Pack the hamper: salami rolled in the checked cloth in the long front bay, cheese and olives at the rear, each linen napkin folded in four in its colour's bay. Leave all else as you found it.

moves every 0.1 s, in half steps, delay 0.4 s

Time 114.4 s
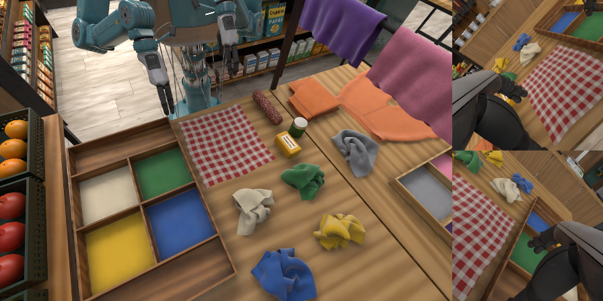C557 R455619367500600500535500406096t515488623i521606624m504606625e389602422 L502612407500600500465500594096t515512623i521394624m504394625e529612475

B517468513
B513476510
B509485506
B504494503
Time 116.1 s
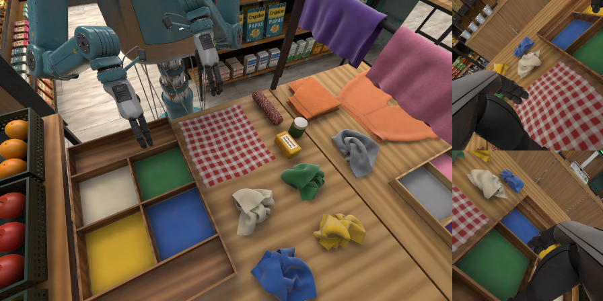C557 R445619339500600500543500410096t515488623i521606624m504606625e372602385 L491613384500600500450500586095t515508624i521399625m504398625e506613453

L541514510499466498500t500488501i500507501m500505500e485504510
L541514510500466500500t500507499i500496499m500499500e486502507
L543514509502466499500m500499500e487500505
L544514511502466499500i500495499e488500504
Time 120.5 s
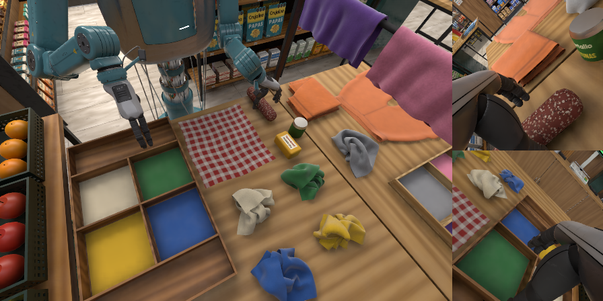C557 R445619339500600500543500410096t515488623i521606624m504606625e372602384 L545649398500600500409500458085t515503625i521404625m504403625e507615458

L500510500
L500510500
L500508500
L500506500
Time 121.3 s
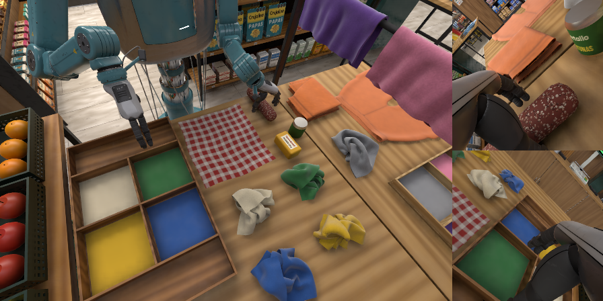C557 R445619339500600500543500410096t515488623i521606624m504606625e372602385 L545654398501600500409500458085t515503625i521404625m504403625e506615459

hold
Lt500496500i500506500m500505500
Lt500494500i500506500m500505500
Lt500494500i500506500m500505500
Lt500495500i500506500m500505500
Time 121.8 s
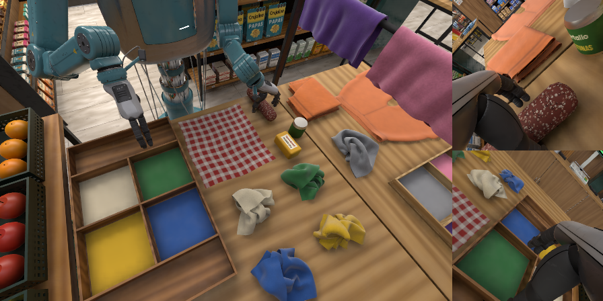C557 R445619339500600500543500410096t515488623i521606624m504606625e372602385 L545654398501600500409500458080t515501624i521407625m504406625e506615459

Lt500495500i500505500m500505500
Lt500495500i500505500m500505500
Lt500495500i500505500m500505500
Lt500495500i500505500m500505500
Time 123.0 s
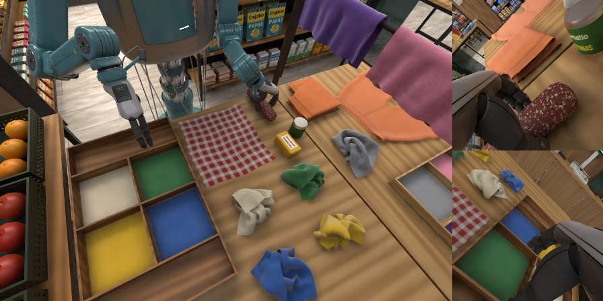C557 R445619339500600500543500410096t515488623i521606624m504606625e372602385 L545654398501600500409500458045t515486624i521426625m504424625e506615459

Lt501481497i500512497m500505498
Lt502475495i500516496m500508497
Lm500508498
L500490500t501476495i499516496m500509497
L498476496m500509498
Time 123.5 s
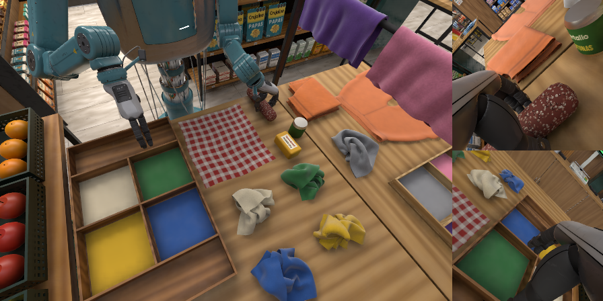C557 R445619339500600500543500410096t515488623i521606624m504606625e372602385 L545654398501600500409500458043t515485624i521427625m504427625e506615459

L494462492
L489454488
L485456483501506502500
L479468482501516502500
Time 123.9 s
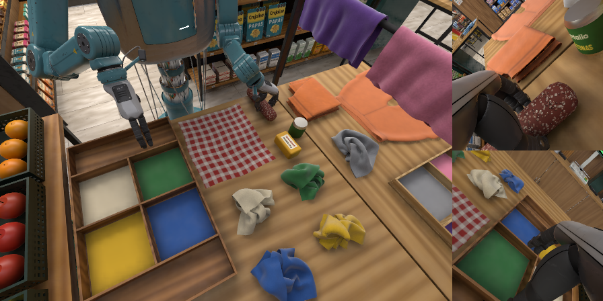C557 R445619339500600500543500410096t515488623i521606624m504606625e372602384 L545653398500600500409500458041t515484624i521428625m504428625e506615458

L473478478500526500500
L467486476500530500500
L461488473500530500500
L458490472501532502500
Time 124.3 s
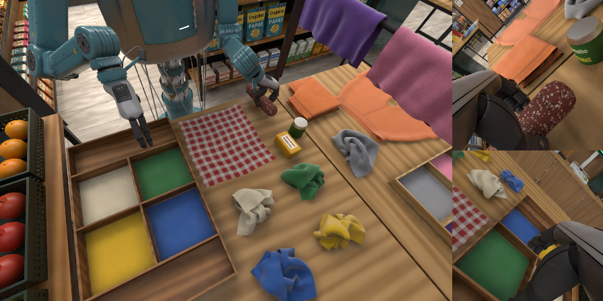C557 R445619339500600500543500410096t515488623i521606624m504606625e372602384 L543644395500600500408500461041t515484624i521428625m504428625e506614455

L457492470501532502500
L458494472500532500500
L461496473500530500500e504500500
L466498475500530500500
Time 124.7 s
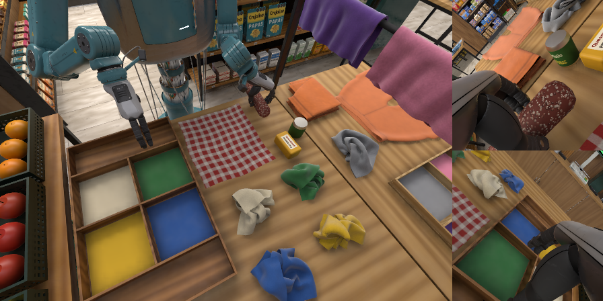C557 R445619339500600500543500410096t515488623i521606624m504606625e372602384 L535642390500600500402500482041t515484624i521428625m504428626e505614456

L469498475500532500500
L470498477500532500500
L470498477501530502500
L470498477501530502500
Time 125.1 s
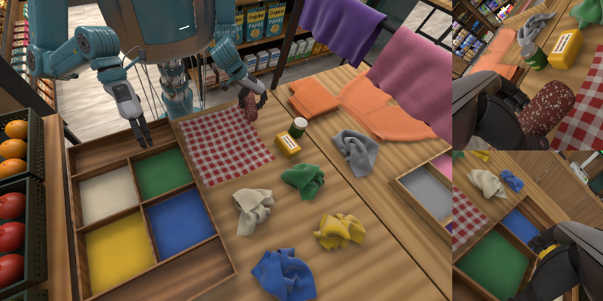C557 R445619339500600500543500410096t515488623i521606624m504606625e372602384 L527641385500600500400500502041t515484624i521428625m504428626e504614456

L470498477500532500500
L471500479500532500500
L473500478500530500500
L473502478500530500500
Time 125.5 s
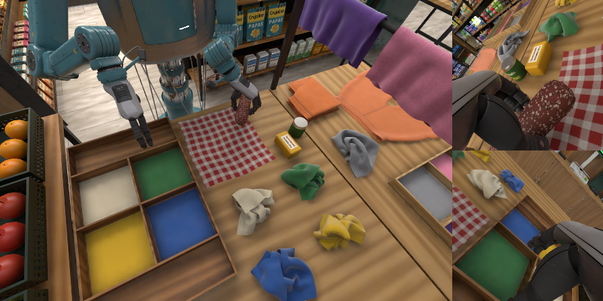C557 R445619339500600500543500410096t515488623i521606624m504606625e372602384 L520641379500600500404500528040t515484624i521428625m504428626e505614456

L473502478500532500500
L474502480500532500500
L474502480498532501500e523496497
L475504479498530501500e537492492
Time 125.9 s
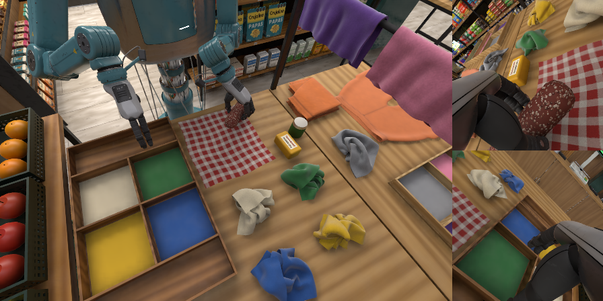C557 R445619339500600500543500410096t515488623i521606624m504606625e372602384 L515641375500600500412500547040t515484624i521428625m504428626e506614456

L477506478501530502500e543488487
L478508480501532502500e543486487
L477508482500532500500e537488490
L477508482500530500500e525490492
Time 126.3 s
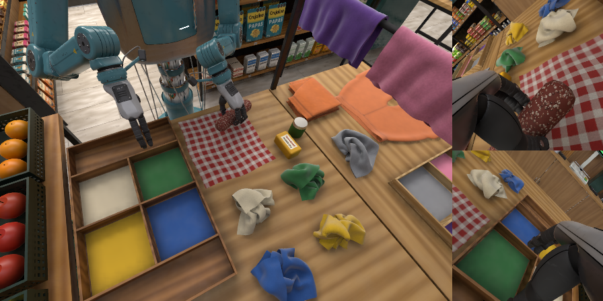C557 R445619339500600500543500410096t515488623i521606624m504606625e372602384 L509642370500600500426500567040t515484624i521429625m504428626e509614455

L483508484500528500500
L487506489500522500500
L492502493500514500500
hold
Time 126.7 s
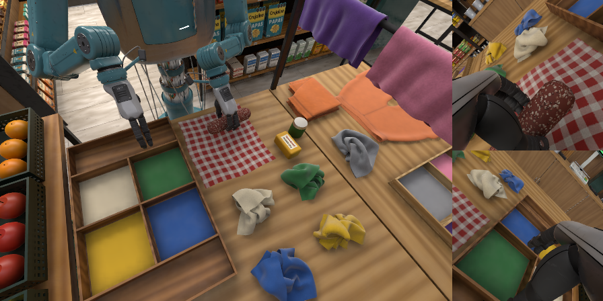C557 R445619339500600500543500410096t515488623i521606624m504606625e372602385 L503644365500600500446500584040t515484624i521429625m504428626e519611452

hold
L500498500
hold
L500500500
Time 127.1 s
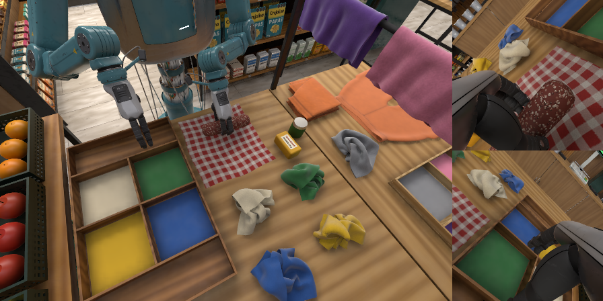C557 R445619339500600500543500410096t515488623i521606624m504606625e372602385 L501646363500600500457500591040t515484624i521429625m504428626e520610452

L500504500
L500506500
L500508500
L499508498
L500510500
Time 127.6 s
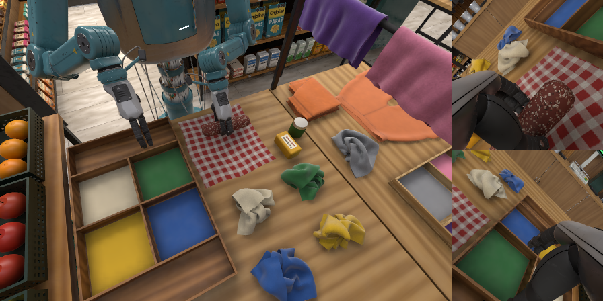C557 R445619339500600500543500410096t515488623i521606624m504606625e372602385 L501646363500600500458500591040t515484624i521429625m504428626e520610452

L500510500
L500510500
L500510500
L500510500
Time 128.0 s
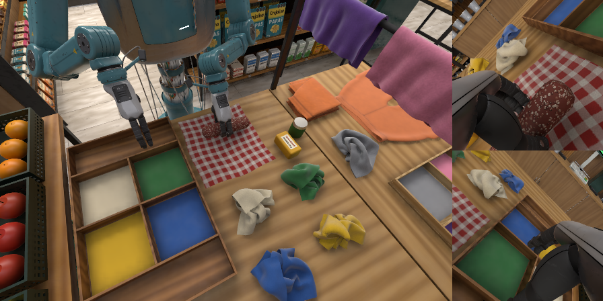C557 R445619339500600500543500410096t515488623i521606624m504606625e372602385 L501648363500600500458500591040t515484624i521429625m504428626e520610452

L500510500
L498510501
L498510501
L500510500
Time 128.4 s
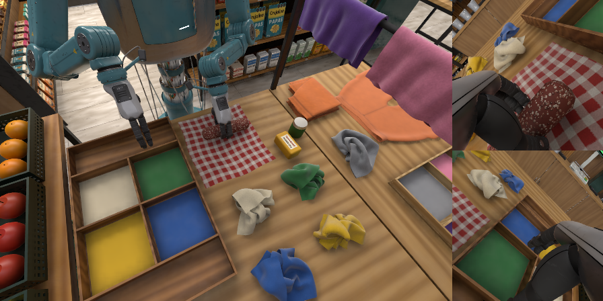C557 R445619339500600500543500410096t515488623i521606624m504606625e372602385 L501651363500600500458500591040t515484624i521429625m504428626e519610452

L500510500
L500508500
L500504500
L500498500
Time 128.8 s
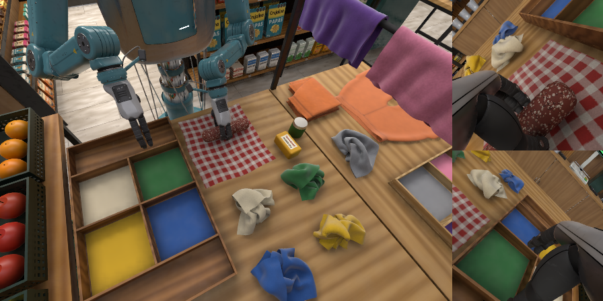C557 R445619339500600500543500410096t515488623i521606624m504606625e372602385 L501653363500600500458500591040t515484624i521429625m504428625e519611453

hold
hold
hold
hold
hold
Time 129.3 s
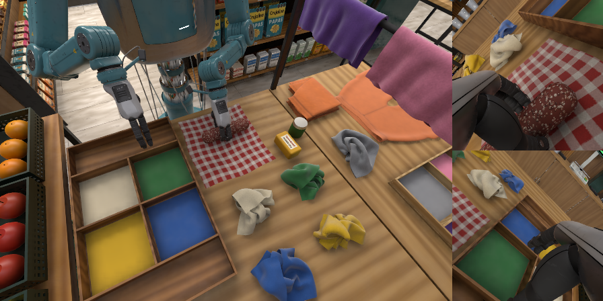C557 R445619339500600500543500410096t515488623i521606624m504606625e372602385 L501654363500600500458500591040t515484624i521429625m504429625e519611453

L501500502t501480496i500513497
Lt501491499i500505499m500503499
Lt500501500i500499500m500499500
Lt500501500
Lt500501500i500499500m500498500
Lt500501500i500498500m500498500
Lt500504500i500495500m500495500
Lt500510500i500488500m500488500
Lt500510500i500486500m500486500
Lt500506500i500490500
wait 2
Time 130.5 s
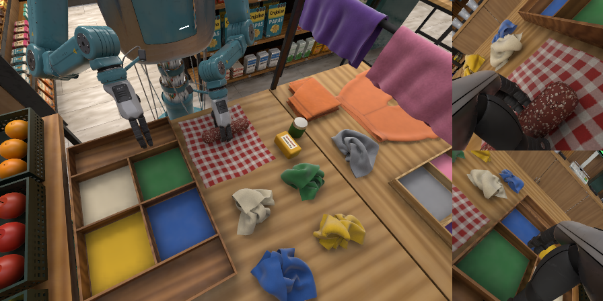C557 R445619339500600500543500410096t515488623i521606624m504606625e372602385 L501654363500600500458500591050t515489624i521423625m504423625e519611453

Lt500499500
Lm501500500
hold
hold
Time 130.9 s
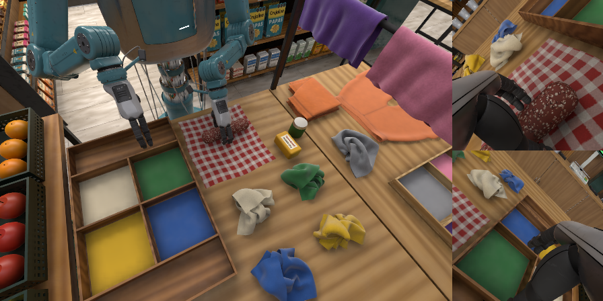C557 R445619339500600500543500410096t515488623i521606624m504606625e372602385 L501654363500600500458500591070t515496624i521411625m504411625e519611453

R505504509t500504501i500496501m500496500 L500490500
R512510519500498500500t500510501i500490501m500490500 L500478500
R520518530500496500500t500511501i500488501m500488500 L502466499
R526522536500494500500t500513500i500488500m500488500 L502458499
R525524539500494500500t500512500i500489500m500488500 L502456504
R525524539500496500500t500512500i500489500m500488500 L502458508501502502500
R522520534500496500500t500513500i500489500m500488500 L503466510
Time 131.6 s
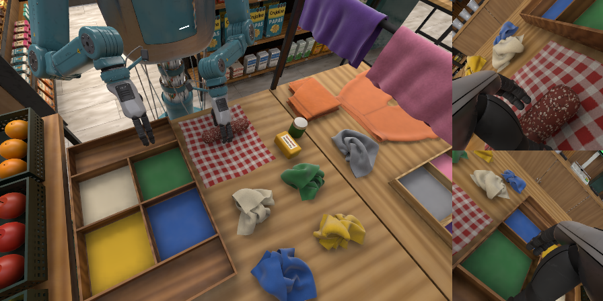C557 R447621343500600500545500410084t515497624i521595626m504597625e373603386 L501650363500600500458500591070t515495624i521411625m504411625e519611453

R515514524t500511500i500489500m500488500 L504476512502502499500
R506508512t500510500i500488500m500488500 L502488508
Rt500509500i500492500m500489500
Rt500508500i500494500m500495500
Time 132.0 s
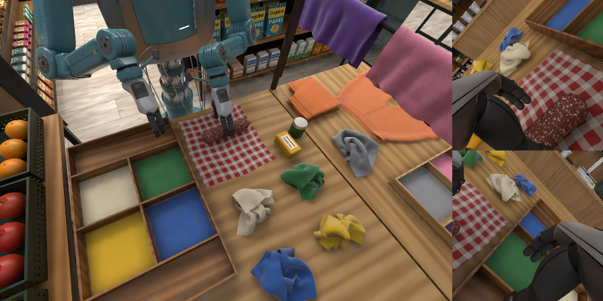C557 R452626351500600500548500412055t515512625i521581626m504582625e375606390 L501641364499600500459500591070t515495624i521411625m504411625e521610452

Rt500503500i500496500m500497500
Ri500498500
R501500502t500506498i500494498m500496499 L501500502t500496500i500504500m500503500
R506504508500498500500t500502500i500500499m500499500 L502500512500504500500t500491500i500509500m500508500
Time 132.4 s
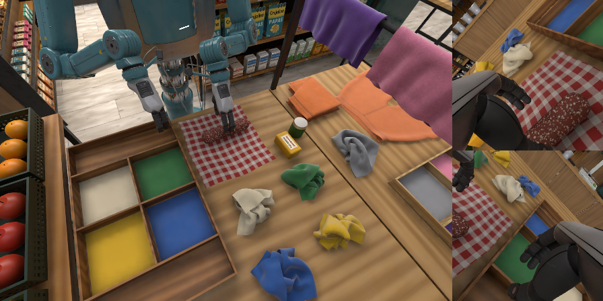C557 R453627353500600500548500412031t515524625i521570626m504569625e376607391 L501640365500600501459499591070t515495624i521411625m504411625e521610452

R513508520500496500500i500501500 L507500526500506500500t500487500i500513500m500512500
R518514534500494500500t500498501 L511502542498508501500t500488500i500512500m500512500
R525518543500492500500m500501500 L512502553498510501500t500490500i500512500m500512500
R529520546500490500500 L511502555500512500500t500491500i500505500m500507500
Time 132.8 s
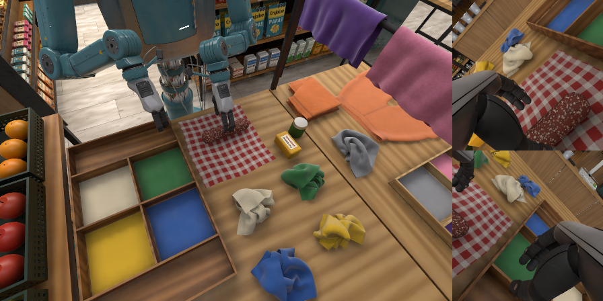C557 R454628353500600500549500413022t515528624i521565624m504566625e376607391 L502640366500600501460499592062t515492624i521415625m504414625e522610453

R529522546500490500500 L511504551500514500500t500496500i500505500m500505500
R529524543500490500500 L508504545500514500500t500497500i500503500m500504500e534494543
R531524542500490500500 L507506544502512499500t500501500i500501500m500501500e532492540
R534524543502490499500 L505506540500512500500t500494499i500504499m500502499
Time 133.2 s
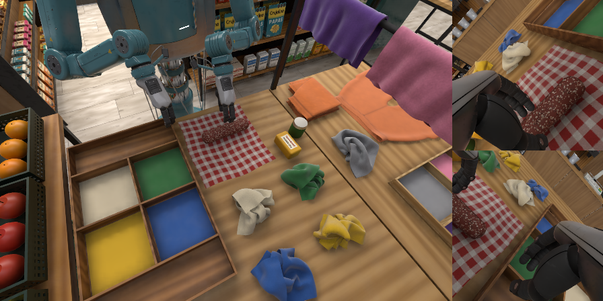C557 R458631362500600500554500416026t515526625i521567625m504567625e378610395 L504640377500600500467500594034t515478624i521429625m504429625e527611463

R536526542502488499500 L502508535501512502500t500498500i500501500m500501500
R534528539500488500500 L502508530500512500500t500495499i500503499m500502499
R531530533500490500500 L500512527500510500500t501488497i500508498m500505499
R525536526500492500500 L500526525500508500500t500501500i500499500m499500500
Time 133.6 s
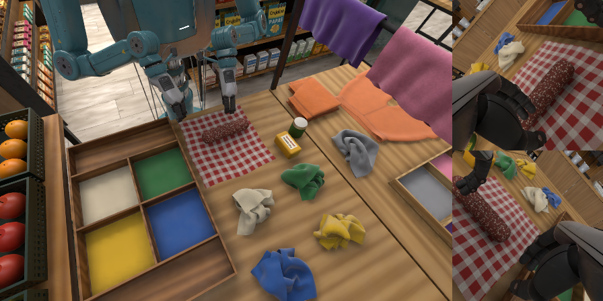C557 R465636371500600500560500420026t515526625i521567625m504567625e382612399 L505641386500600499476501597028t515475624i521432625m505432625e534610473

R518544518499494498500 L499536521500506500500
R512542510499496498500e497500504 L498536514500504500500i500495502
R506532503 L498528510500504500500
R502518499 L500516504
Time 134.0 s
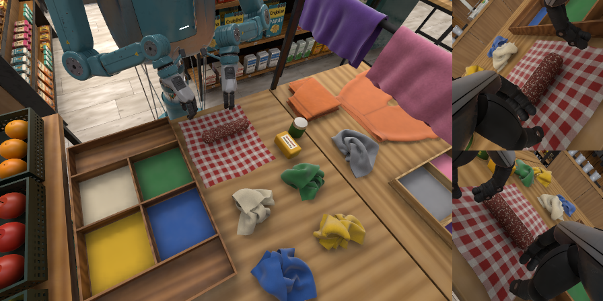C557 R472643378500600500566500425026t515526625i521567625m504567625e385614402 L505644392500600499484501599015t516467623i521438624m504435624e537608480

L501506502
hold
hold
hold
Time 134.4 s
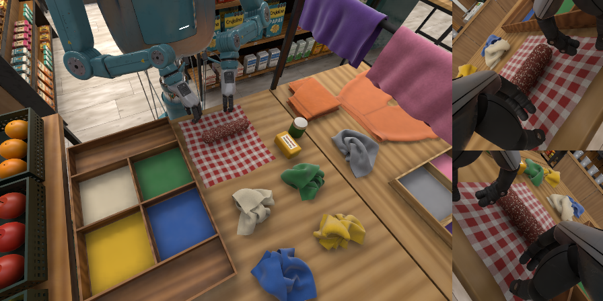C557 R474650380500600500567500426026t515526625i521567625m504567625e385614403 L505650394500600499487501599026t515474624i521433626m504433625e537608483

L499500498e474514507
Le446526517
Le431528523
Le427526520
Le422522516
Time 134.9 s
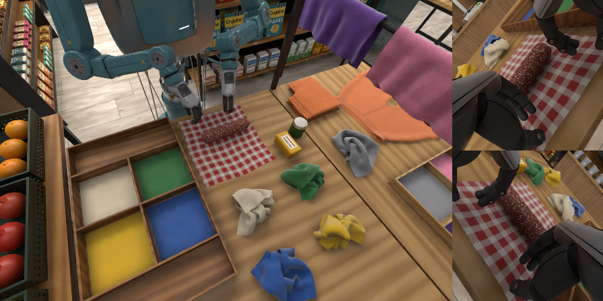C557 R474650380500600500567500426026t515526625i521567625m504567625e385614403 L505650394500600499487501599026t515474624i521433626m504433625e535609484

Le429518510
hold
L501500502
hold
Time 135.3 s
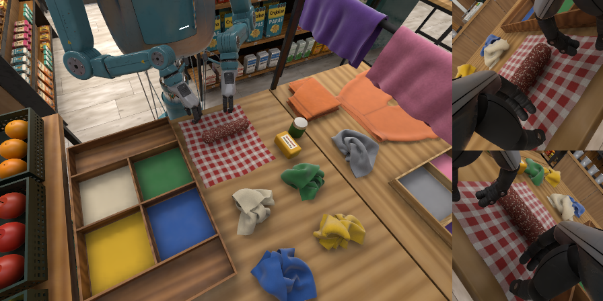C557 R474650380500600500567500426026t515526625i521567625m504567625e385614403 L505650394500600499487501599026t515474624i521433626m504433625e520615488

hold
hold
R502504499 L499504498
R504506498 L501506497
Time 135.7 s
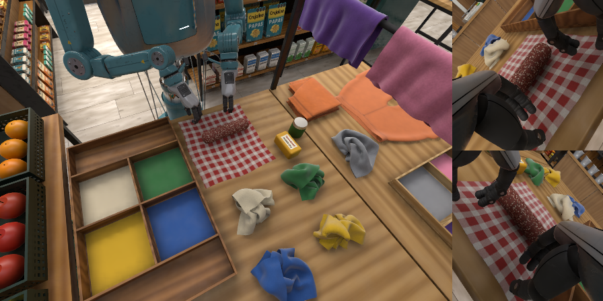C557 R474650380500600500567500426026t515526625i521567625m504567625e385614403 L505650394500600499487501599026t515474624i521433626m504433625e515616489

R503510496 L502510495
R502514495 L503512494
R502516495 L501514493503500501500
R502516495501500502500 L502514495
R503512496 L502510495
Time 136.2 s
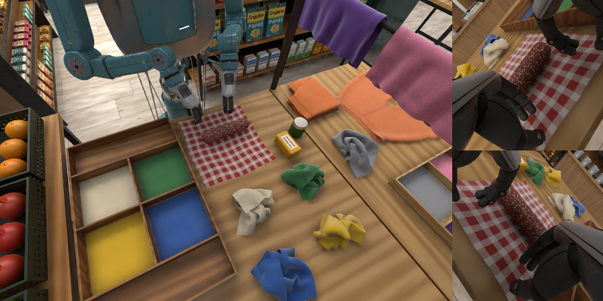C557 R474651379500600500567500426026t515526625i521567625m504567625e385614403 L506651394500600499487501599026t515474624i521433626m504433625e515616489

R503508496 L503508496
hold
L500502500
hold
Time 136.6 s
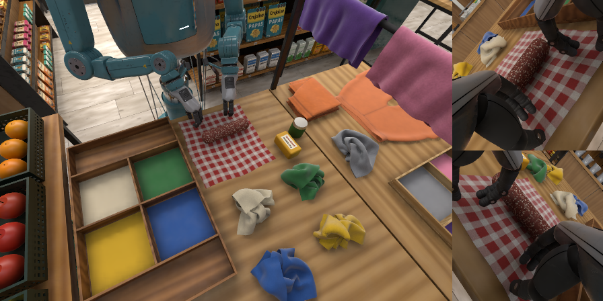C557 R474654378500600500567500426026t515526625i521567625m504567625e385614403 L506654393500600501487499599026t515474624i521433626m504433625e515616487

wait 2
R498502501 L500502500499498498500
R498504501499500498500 L500504500
L500506500
R500502500 L501506502
R500502500 L501506502
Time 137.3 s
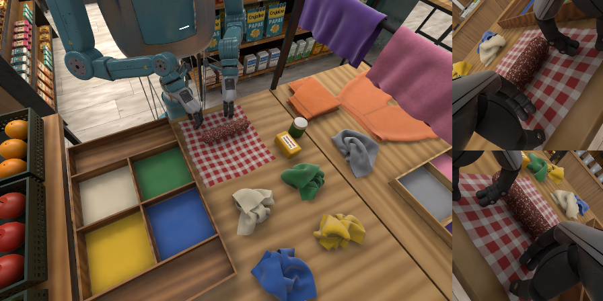C557 R475655378500600500567500426026t515526625i521567625m504567625e385614403 L506655392500600501486499599026t515474624i521433626m504433625e515616487

R500504500 L500506500
L500506500
R500502500 L500506500
R500502500 L500506500500500500500
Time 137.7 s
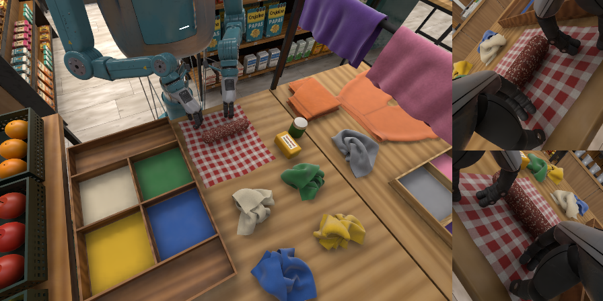C557 R474656378500600500567500426026t515526625i521567625m504567625e385614404 L506656392500600500486500599026t515474624i521433626m504433625e514616488

R500504500 Li500499500
hold
R500502500 Lt500500501
R500502500 Li500498500
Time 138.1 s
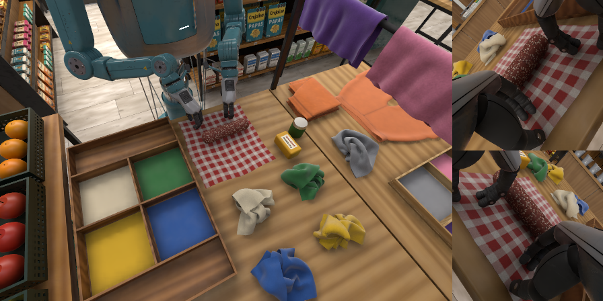C557 R474656378500600500567500426026t515526625i521567625m504567625e385614404 L506657392500600500486500599025t515474624i521434625m504433625e514616488

R500504500
hold
hold
Li500501500
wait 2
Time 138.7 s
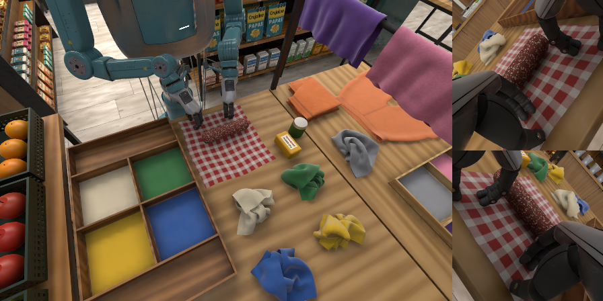C557 R474657378500600500567500426026t515526625i521567625m504567625e385614404 L506657392500600500486500599025t515473625i521433625m504433625e514616488

Rt500506500i500496500m500495500 Lt500494500i500504500m501504500
hold
Rt500506500i500496500m500495500 L501504502i500505500m500504500
Rt500506500i500496500m500495500 Lt500493499i500505500m500504500
R501506497t500506500i500496500m500495500 Lt500494499i500505500m500504500
Rt500506499i500495500m500495500 Lt500494500i500505500m500504500
R499504498t501507499i500495500m500495500 L500506500i500505500m500504500
Rt501507499i500495500m500495500 Lt500496500i500506500m500504500
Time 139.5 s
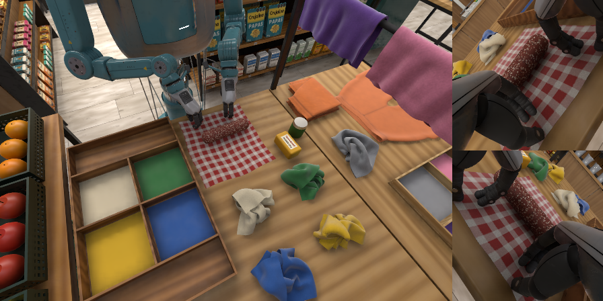C557 R474657378500600500567500426017t515531625i521563625m504562625e385614404 L506657393500600500486500599017t515469625i521437625m504437625e514616488

Rt500505500i500495500m500495500 Lt500494499i500506499m500505500
Rt500504500i500495500m500495500 Li500507499m500505500
R500504500t500504500i500495500m500495500 Lt500495500i500507499m500505500
Rt500506499i500494499m500494499 Li500501499m500505500
